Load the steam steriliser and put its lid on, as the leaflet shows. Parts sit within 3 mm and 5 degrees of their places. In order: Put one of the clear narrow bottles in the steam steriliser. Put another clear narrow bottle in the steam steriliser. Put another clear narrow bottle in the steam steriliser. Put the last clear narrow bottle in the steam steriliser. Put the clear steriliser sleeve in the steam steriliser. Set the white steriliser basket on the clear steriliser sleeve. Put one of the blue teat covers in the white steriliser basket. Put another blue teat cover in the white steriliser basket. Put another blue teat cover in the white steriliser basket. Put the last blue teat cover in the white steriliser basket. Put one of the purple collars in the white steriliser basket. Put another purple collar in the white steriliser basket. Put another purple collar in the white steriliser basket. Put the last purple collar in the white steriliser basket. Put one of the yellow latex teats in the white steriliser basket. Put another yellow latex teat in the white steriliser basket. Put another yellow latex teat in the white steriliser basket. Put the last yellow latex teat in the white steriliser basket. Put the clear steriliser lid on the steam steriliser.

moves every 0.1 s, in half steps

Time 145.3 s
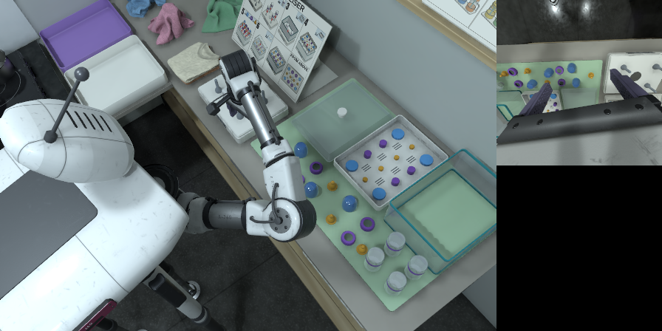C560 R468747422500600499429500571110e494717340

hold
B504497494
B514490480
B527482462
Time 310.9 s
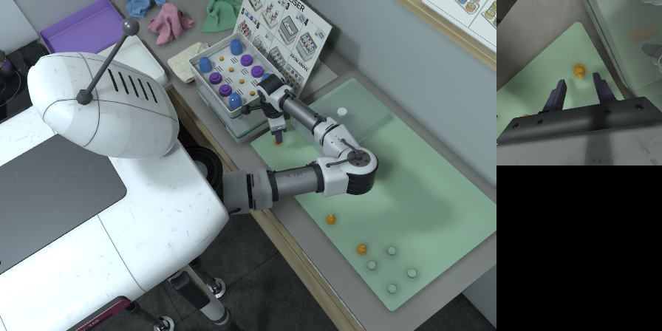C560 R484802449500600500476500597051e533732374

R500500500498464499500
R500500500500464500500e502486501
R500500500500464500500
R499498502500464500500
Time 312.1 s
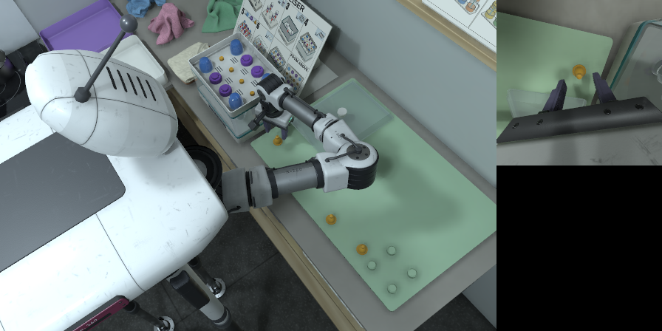C560 R484802450500600500413500550051e533727375

R499500502500466500500
R498500499500464500500
R498498499500464500500e501486503
R500500500500464500500
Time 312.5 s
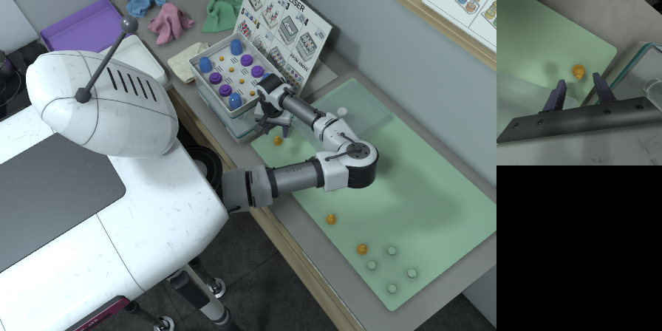C560 R483802450500600500403500526051e533726376

R500500500500464500500
R500498500500466500500
R500500500500466500500
R500500500501464498500
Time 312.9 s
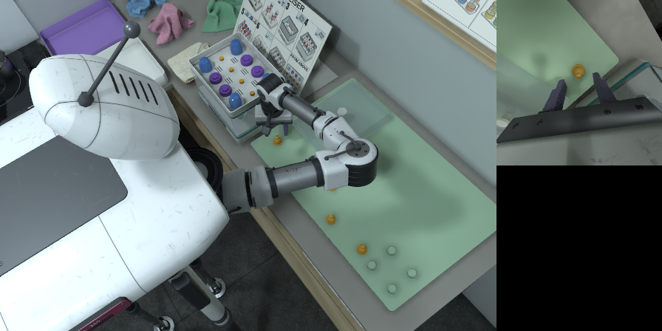C560 R483802450499600500400499499051e533725376

R500500500499462497500e500486504
R500500500498462499500
R500500500500468500500
R500502500500474500500
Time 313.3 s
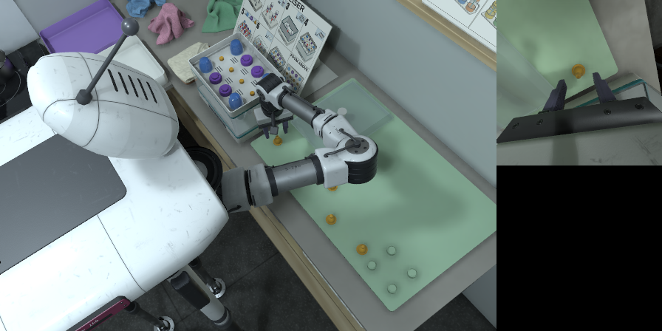C560 R483802450500600500404500473051e533723377

R500500500500484500500
hold
hold
R502522501500500500490
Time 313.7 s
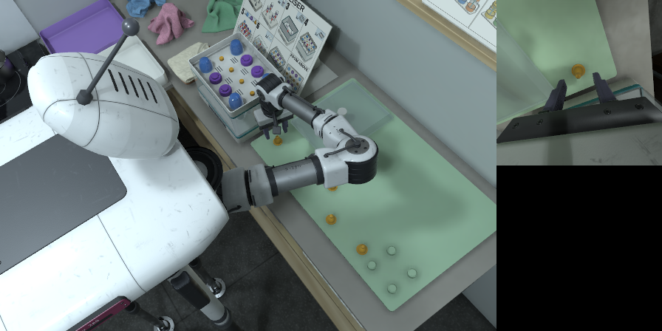C560 R483802450500600500406500466051e533723377

R504544500
R502550501e497524507
R500542500e498518505
R500526500e498510504
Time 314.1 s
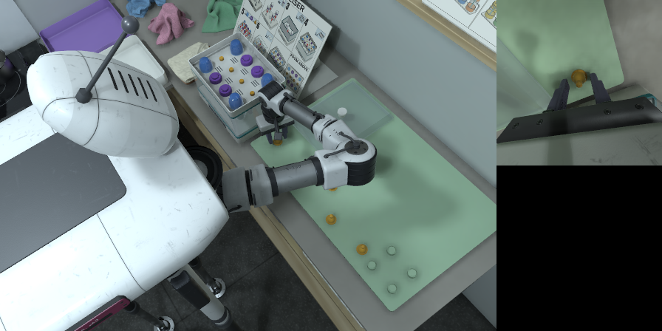C560 R484811450500600500406500466041e533728378

R500512500
R500504500
hold
hold
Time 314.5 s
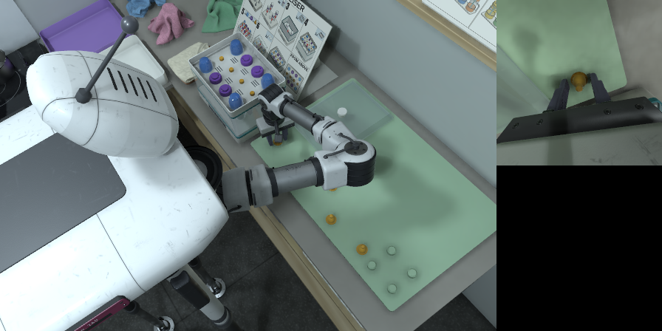C560 R484813450500600500406500466041e533729378

hold
R500498500500500500460
hold
R500500500
hold
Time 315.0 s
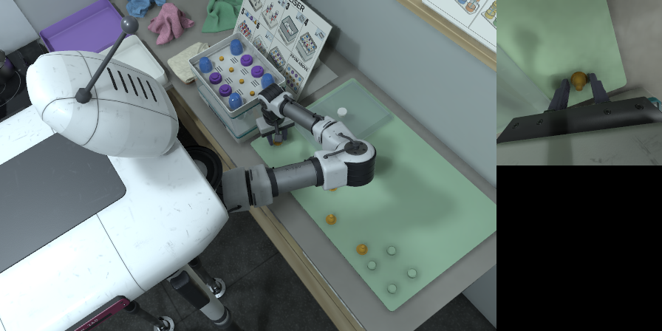C560 R484812450500600500406500466031e533729378

hold
hold
hold
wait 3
R500478500
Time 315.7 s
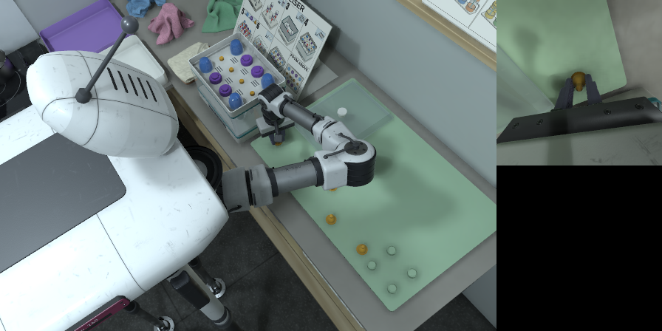C560 R484812450500600500406500466023e533729378

R500452500
R500422500
R500402500500502500500
R497390501500504500500e499436493
